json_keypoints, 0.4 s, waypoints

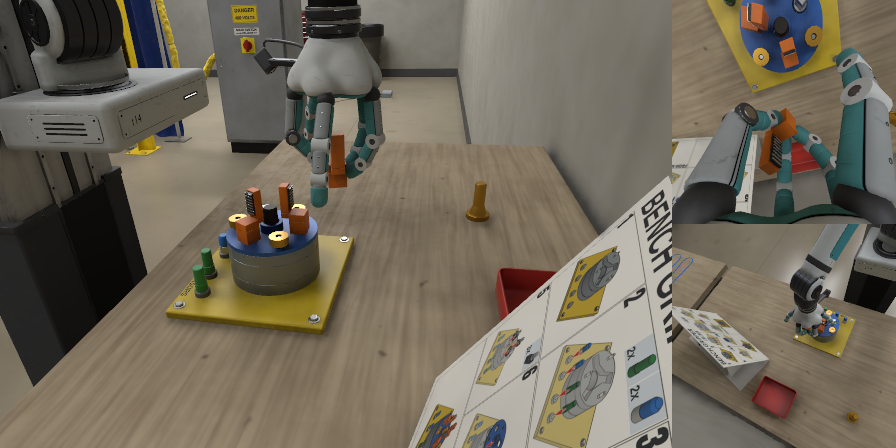R 516 -173 197, -1 1 -100, 96 29 -1, 19, tips 0 -17 145, 90 -29 145, 9 15 145, -10 15 145, -89 -29 145. Base. Camera 626 -697 392, -19 87 -46, 98 20 -4
{"arm": {"points": [517.3, -173.5, 317.1, 497.5, -178.5, 197.2, 535.1, -167.0, 197.0], "thumb": [0.0, -16.8, 145.1], "index": [89.6, -28.7, 145.0], "middle": [9.3, 15.4, 145.2], "ring": [-10.0, 15.3, 145.2], "little": [-89.5, -28.6, 144.8]}, "base": [0.0, 0.0, 0.000]}

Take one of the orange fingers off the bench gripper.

{"arm": {"points": [587.9, -212.8, 269.7, 576.4, -213.2, 149.6, 600.4, -209.6, 149.8], "thumb": [0.0, 13.4, 121.4], "index": [89.3, -28.5, 145.2], "middle": [0.4, -10.9, 128.1], "ring": [0.2, -11.9, 127.1], "little": [-89.4, -28.5, 144.9]}}
